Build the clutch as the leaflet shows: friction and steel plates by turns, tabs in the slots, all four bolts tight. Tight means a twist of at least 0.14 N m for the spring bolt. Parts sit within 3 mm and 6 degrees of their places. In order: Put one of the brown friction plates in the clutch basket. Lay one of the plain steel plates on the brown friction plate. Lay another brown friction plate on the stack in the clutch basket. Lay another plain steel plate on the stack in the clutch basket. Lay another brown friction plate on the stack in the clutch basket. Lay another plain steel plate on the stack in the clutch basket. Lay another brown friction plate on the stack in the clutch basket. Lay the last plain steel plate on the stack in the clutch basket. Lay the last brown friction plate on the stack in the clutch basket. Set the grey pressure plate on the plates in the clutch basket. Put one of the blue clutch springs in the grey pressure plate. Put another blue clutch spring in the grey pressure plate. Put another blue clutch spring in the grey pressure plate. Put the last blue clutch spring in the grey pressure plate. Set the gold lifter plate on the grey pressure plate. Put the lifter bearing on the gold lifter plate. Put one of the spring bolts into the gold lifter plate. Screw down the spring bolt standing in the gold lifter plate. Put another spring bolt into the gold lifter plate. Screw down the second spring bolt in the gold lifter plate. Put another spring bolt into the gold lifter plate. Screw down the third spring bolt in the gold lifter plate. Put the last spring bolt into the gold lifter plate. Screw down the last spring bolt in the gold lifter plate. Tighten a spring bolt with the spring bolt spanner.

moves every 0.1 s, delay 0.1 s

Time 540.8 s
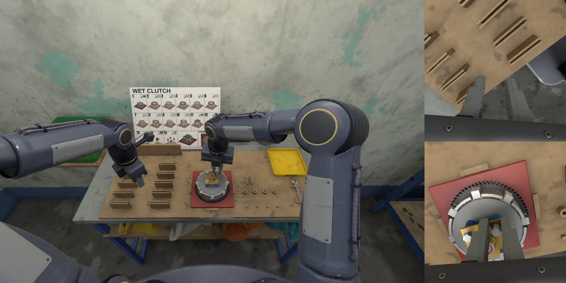C545 R501652364500600500600500493014e548552316 L433639343500600500571500430024e408541280

R499499499500472500500
hold
R500499499500498500500
hold
hold
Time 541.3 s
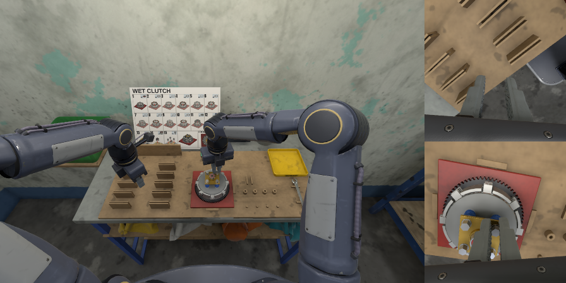C545 R500652364500600500596500527009e551554318 L433640343500600500571500430024e408541280

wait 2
R502500499501525500500
R504500499500550500500
R504500498500562500500
R504500497500562500500
R504500497500562500500e487493491
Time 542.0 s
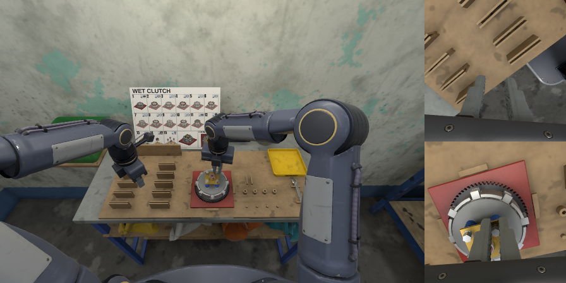C545 R501652364500600500596500472009e547552316 L433640343500600500571500430024e408541281

R503500496500562500500e487494492
R502500495500563500500
R501500495500560500500
R500500495500554500500
R500499496500545500514
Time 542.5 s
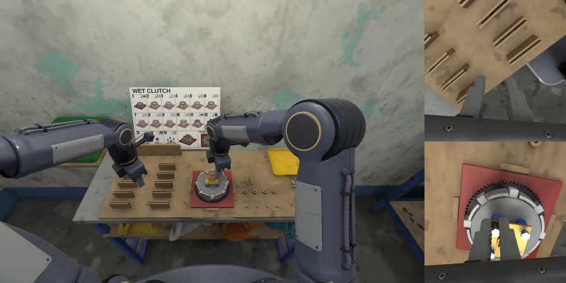C545 R502652363500600500527500404009e539547310 L433639344500600500571500430024e408541280

R500499497500528500505
R500499499500507500500
R500499501500477500500
R501500502500453500500
R501500503500440500500
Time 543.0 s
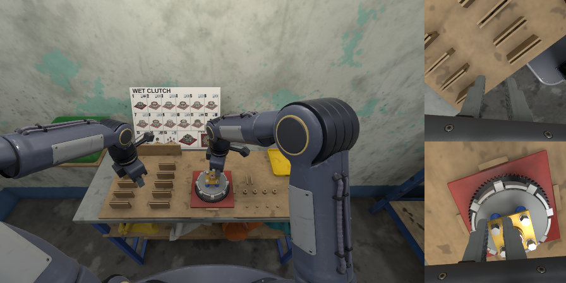C545 R502652362500600500486500401014e536547309 L433639344500600500571500430024e408541281

R500499503500438500500e520508512
R499499502500438500500
R498499501500439500500
R497500501500439500500
R497500501500439500500
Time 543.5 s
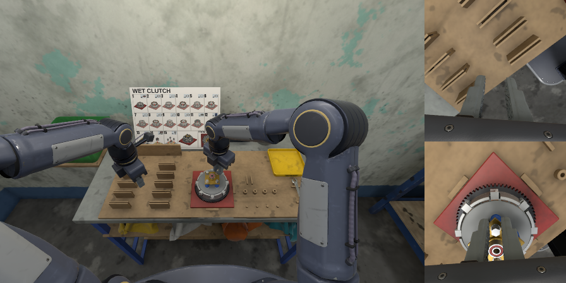C545 R502652364500600500575500434014e545550314 L433639343500600500571500430024e408541280

R498499500500445500500
R498499499500454500486
R499499499500473500500
R500500499500493500500
R502500499500522500500e498499499
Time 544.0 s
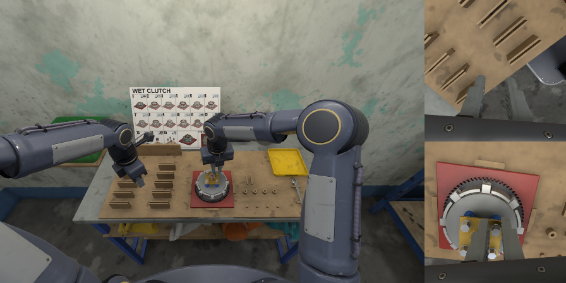C545 R500652364500600500597500525014e550554318 L433639343500600500571500430024e408541280

R504500498500547500500
R504500498500560501500
R504500497500561500500
R503500496500562500500
R503500496500562500500
